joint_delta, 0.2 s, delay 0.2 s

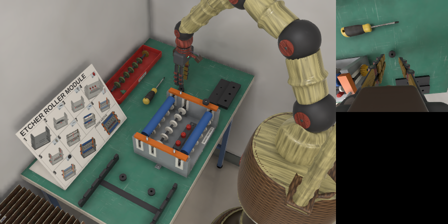R joints 24 34 33 76 0 36 -19, 604 -260 68, -1 0 -100, -10 -99 0, 44. Torso joints 361. Base. Camera 95 818 1232, 31 -57 -76, -88 -48 0

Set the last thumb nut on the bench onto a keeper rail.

R500529504481503481343500 B500500500
